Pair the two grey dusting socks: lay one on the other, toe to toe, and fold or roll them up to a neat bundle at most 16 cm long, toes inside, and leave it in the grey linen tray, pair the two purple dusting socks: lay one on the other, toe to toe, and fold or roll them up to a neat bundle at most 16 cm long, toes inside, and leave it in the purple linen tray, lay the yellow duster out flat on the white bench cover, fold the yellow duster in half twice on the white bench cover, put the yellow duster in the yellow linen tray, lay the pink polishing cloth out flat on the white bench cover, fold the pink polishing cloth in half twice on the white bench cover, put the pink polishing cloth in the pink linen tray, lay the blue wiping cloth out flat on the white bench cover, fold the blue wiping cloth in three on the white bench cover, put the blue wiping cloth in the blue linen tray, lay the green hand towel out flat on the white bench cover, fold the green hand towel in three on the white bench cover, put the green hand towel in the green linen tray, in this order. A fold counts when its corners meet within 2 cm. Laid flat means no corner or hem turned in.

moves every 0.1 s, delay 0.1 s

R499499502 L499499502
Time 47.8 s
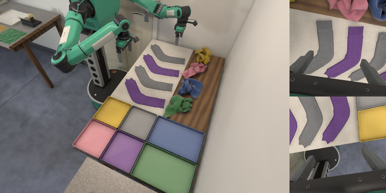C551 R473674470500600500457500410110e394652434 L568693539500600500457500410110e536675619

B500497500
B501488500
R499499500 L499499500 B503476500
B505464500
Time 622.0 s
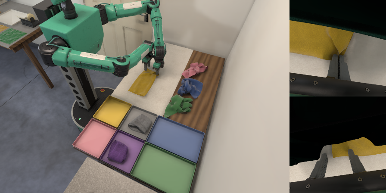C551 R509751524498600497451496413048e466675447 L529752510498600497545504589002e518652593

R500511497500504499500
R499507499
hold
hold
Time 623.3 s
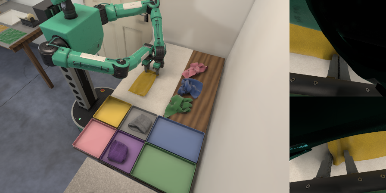C551 R508755522497600497448496415028e465677446 L529752510498600497545504589002e518652593

hold
hold
R498500498500500500495
R497500497499500501490
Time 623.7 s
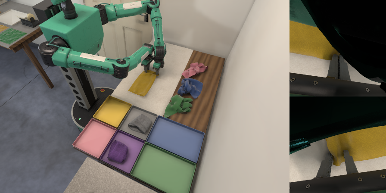C551 R508755522498600496448495415028e465676445 L529752510498600497545504589002e518652593

R497500496
R497500496499500501495
R497500496
R498500496498500500495
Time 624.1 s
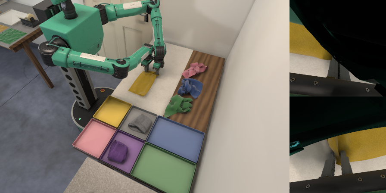C551 R507755521496600495448493415014e465676445 L529752510498600497545504589002e518652593

R498500496498500500500
R497500497499500501497
R497500496
R497500497499500500505
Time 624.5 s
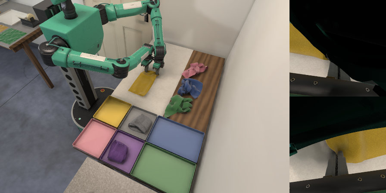C551 R507754520495600493448492415002e465676445 L529752510498600497545504589002e518652593

hold
R498500499500500500500
hold
R498500499500500500495
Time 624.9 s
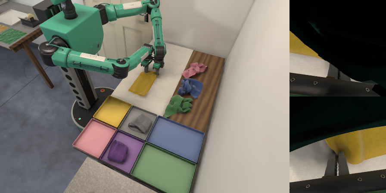C551 R507754519496600493448491415005e465676444 L529752510498600497545504589002e518652593

hold
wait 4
R499499499
R499497500
R499495500
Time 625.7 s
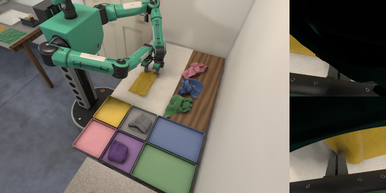C551 R507754519496600492448491415002e465676444 L529752510498600497545504589002e518652593

R498493500
R498492499501499500500 L498496499
R497491498 L498493497
R496490496501499499500 L497490496
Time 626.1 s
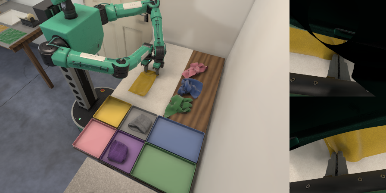C551 R506752519496600493449492414002e466675444 L529751510498600497545504589002e518652593

R496488496502499498500 L496489495
R496487496502499499500 L495488494
R496487496502498499500 L495489494
R496489497 L496490495
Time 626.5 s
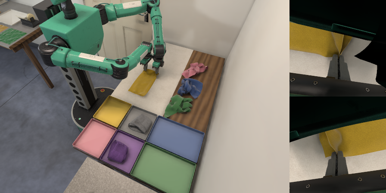C551 R505747518497600495450494414002e465672440 L528747508498600497545504589002e518650592

R497492498502499499500 L497492496
R498495499
L498498499
hold
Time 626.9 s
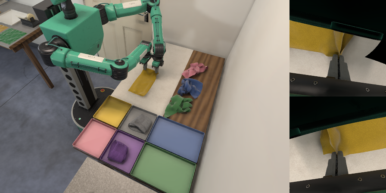C551 R504745517498600497451497413002e465670437 L527744507498600497545504589002e518649592

hold
R499499501500500500515
R499500502500500500523
R499500502
R498499502500500500513
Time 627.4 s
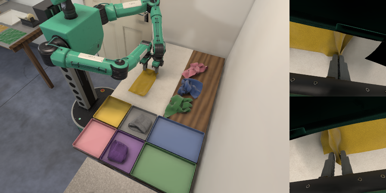C551 R505745517498600497451497413024e465671437 L527744507498600497545504589002e518649592

R498499503
R499499503500500500512
R499499503 L499497499
R499498502500500499500 L499494498
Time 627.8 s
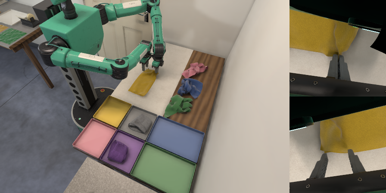C551 R504745519498600497451496413050e465671438 L527744507498600497545504589002e518649592

R498497502499500498500 L498491497
R497496501498500496500 L497490496
R496495501498499494500 L498489496
R495494501498499492500 L498488496
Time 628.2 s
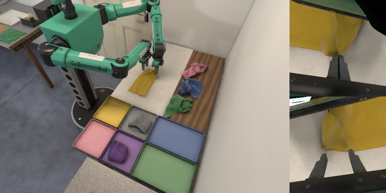C551 R504744520501600496451496413050e466670439 L527742506498600497545504589002e518648591

R495492502497499492500 L498488496e500493496
R495492502496499491500 L498488495
R495492502497499491500 L498489496
R495492502497499492500 L498490496
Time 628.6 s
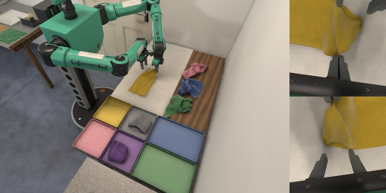C551 R502741521514599491452499412050e466664440 L527737504498600497545504589002e517644590

R496494501498500494500 L498492497
R497495501498500495500 L499493497
L499495498
R498498500
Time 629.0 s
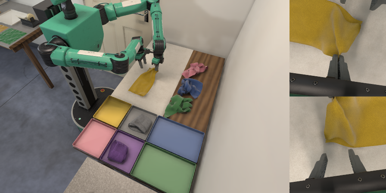C551 R501739521522597488453500412050e467662441 L527734503498600497545504589002e517644590

hold
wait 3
L498499499
R498499498 L497499497 B500502500
R497499495 L497499496 B500504500
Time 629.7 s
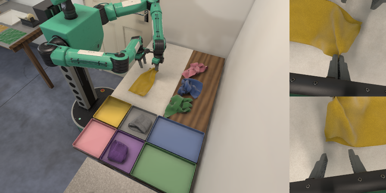C551 R501739521523597488453500412050e467662441 L526734503498600497545504589002e518643590

R496499494 L497499494 B500507500
R496499493 L496499493 B500508500
R495499491 L494499491 B500510500
R494499489 L493499490 B500511500
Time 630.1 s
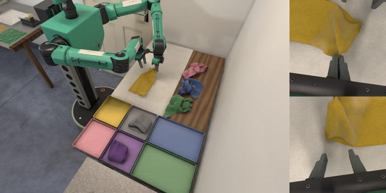C551 R501739521523597488453500412050e467661441 L527734503498600497545504589002e519644590

R493499488 L493499488 B500513500
R493499487 L493499487 B500514500
R493499486 L493499486e502498485 B500515500
R492499486 L492499486 B500516500
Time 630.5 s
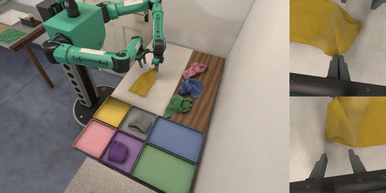C551 R501739521523597488453500412050e469661441 L526734502498600497545504589002e522644590

R492499485 L492499485 B500517500
R492499485 L492499485 B500517500
R492499485 L492499486 B500516500
R491499485 L492499485 B500516500
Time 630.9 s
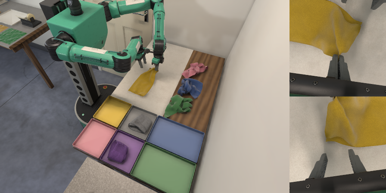C551 R501739521523597488453500412050e470660441 L527734503498600497545504589002e526643591

R492499485 L491499485 B500516500
R493500486 L492499486 B500516500
R493500488 L493499488 B500514500
R493499489 L494499488e500498487 B500513500
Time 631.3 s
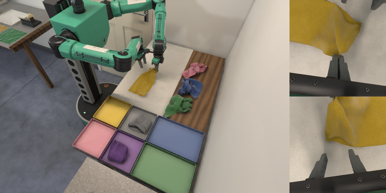C551 R501739521523597488453500412050e471659441 L526734503498600497545504589002e529644591

R494499489 L494499489e500498488 B500512500
R495499490 L494498490 B500510500
R496499493 L496499493 B500508500
R496499494 L496499495 B500506500
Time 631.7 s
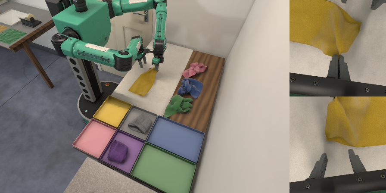C551 R502739522523597488453500412050e472658441 L527734503498600497545504589002e531643591

R497499496 L497499496 B500505500
R498499498 L498499498
hold
hold
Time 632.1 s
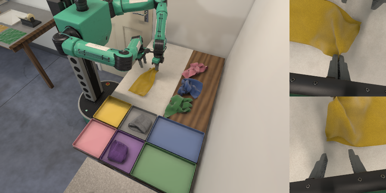C551 R502739522523597488453500412050e472658442 L527734503498600497545504589002e532644591

hold
hold
L499499500
R500498501498503500500
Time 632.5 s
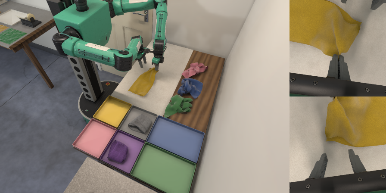C551 R502739522523597488453500412050e472658442 L527734503498600497545504589002e532644591

R502497503496505500500 L498498499
R504496504494507500500 L498497499
R505496504492509500500 L498497499
R506496505490511500500 L498497498
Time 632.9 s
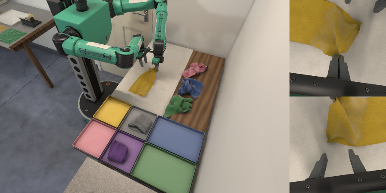C551 R503738523521596480446494416050e474657446 L527733503498600497545504589002e532643591

R508497505490513499503 L498497498
R509497504489514499500 L498496498
R510498503488514500495 L497496497
R510498503488514500500 L497496497
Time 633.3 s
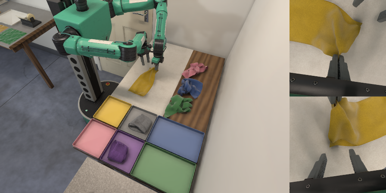C551 R508737525515590459429481432047e478657463 L526732502498600497545504589002e532643590

R510499502489514500500 L498496497
R510499501489513499500 L498496497
R510500500489512499500 L497496497
R508500500490511500500 L497496498
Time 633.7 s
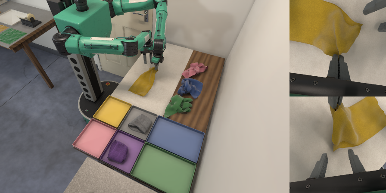C551 R512737526505582443418471451048e480658475 L526731501498600497545504589002e532642589

R508500499492510500503 L498497498
R506500499494508499500e499519512 L498497499
R505500499495507499495e498528506
R501500498497504500500e499521504 L498498499
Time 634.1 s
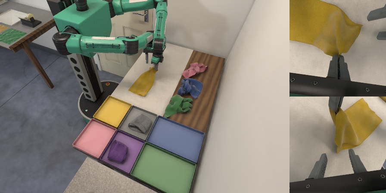C551 R515737526498577436413468464051e480662481 L525730501498600497545504589002e532642589

Re499508503
R499498499499500500505
R499499500
hold
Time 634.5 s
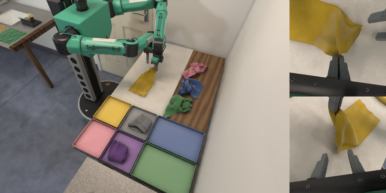C551 R516738525496575434412466467046e479667482 L525730501498600497545504589002e532642589

hold
hold
R499503495
R500507491500500499503
R501511486
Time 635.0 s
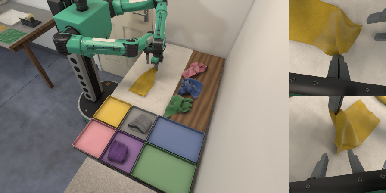C551 R516739524496575434412466467049e479668481 L525730501498600497545504589002e532642589

R501513484501500500494
R500514482
R499513483500500500494
R497511486
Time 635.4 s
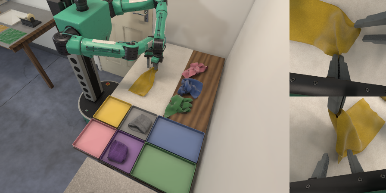C551 R517745517496575434412467467041e479670476 L525730501498600497545504589002e532642589

R496508490
R497504494
hold
hold
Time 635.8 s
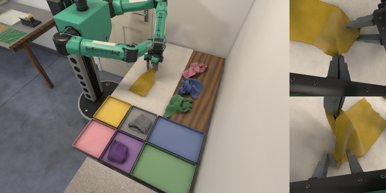C551 R516748514496575434412467467041e478671474 L525730501498600497545504589002e532642589

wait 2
R500498498500500500494
R501497497500500500487
R501497497
R501498497
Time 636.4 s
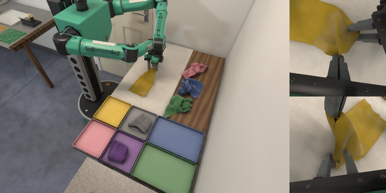C551 R516747514496575434412466467028e478671473 L525730501498600497545504589002e532642589

R500498498
hold
R499499500500500500491
hold
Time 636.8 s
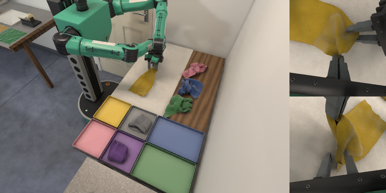C551 R517747513496575434412466467020e479670473 L525730501498600497545504589002e532642589

hold
R498499499500500499490
R498499499500500499490
R499499499500500500503
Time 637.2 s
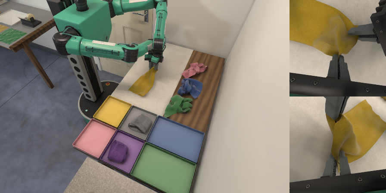C551 R517747513497575434412467467009e479670473 L525730501498600497545504589002e532642589

R499499500
hold
hold
R499499500500500500495
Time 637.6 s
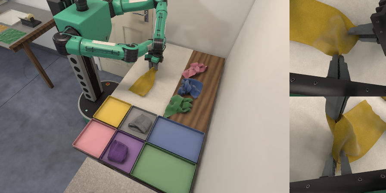C551 R517747513496575434412466467012e479670473 L525730501498600497545504589002e532642589

hold
hold
hold
R499499499500500500495
hold
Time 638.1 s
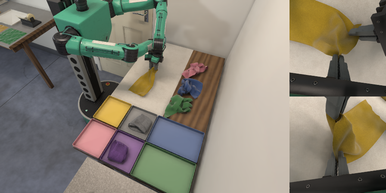C551 R517747513496575434412466467002e479670473 L525730501498600497545504589002e532642589

hold
hold
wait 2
R495497499503498500500 L498499498
R492495498505495500500 L497498497
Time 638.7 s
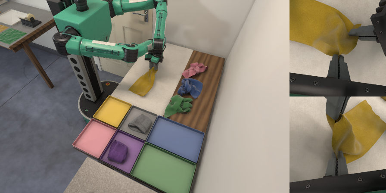C551 R517747513496575434412466466002e479670473 L525730501498600497545504589002e532642589

R490493497506494500500 L496497495501500499500
R490491496506494500500 L496497494
R489490496507493501500 L496497494501499499500
R488490496508492501500 L496497494
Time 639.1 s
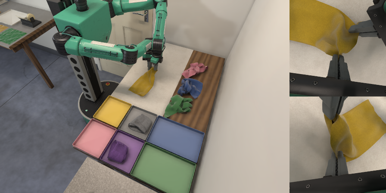C551 R513743512503581442416470454002e478666463 L524729498499600498545502589002e531641586

R487489495509491501500 L495497493501499499500
R486489494510490501500 L495497492
R485489494510490501500 L495497492501500499500
R485488493510490501500 L495497492502500499500
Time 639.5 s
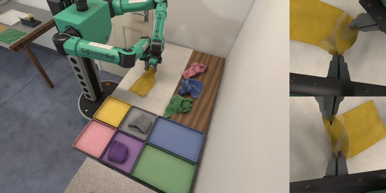C551 R508739509509589454424476439002e475662450 L522728495500600499544501590002e531641583

R485487492510490501500 L495496492
R486487491511490501500e485498464 L496496491e498497488
R486487491510490501500 L496497491501500499500
R487487490510490501500 L495497491
